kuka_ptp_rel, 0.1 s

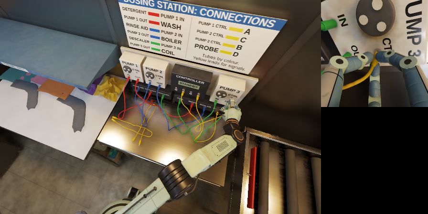R joints 34 46 63 101 41 -65, 757 -334 1152, 96 10 -25, 25 -69 68, 6, tips 0 -10 145, 10 5 145, -10 6 145. Torso joints 280. Base. Camera 199 -141 1909, 44 20 -88, 38 -93 -2

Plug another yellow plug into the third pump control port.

PTP_REL {A1 -0.12, A2 0.24, A3 -0.50, A4 -0.36, A5 -0.19, A6 0.51}
GRIP(18.1)
SET_thumb({thumb_x 0.0, thumb_y -1.7, thumb_z 1.9})
SET_index({index_x 1.4, index_y 1.4, index_z 2.9})
SET_middle({middle_x -1.9, middle_y 1.0, middle_z 2.4})
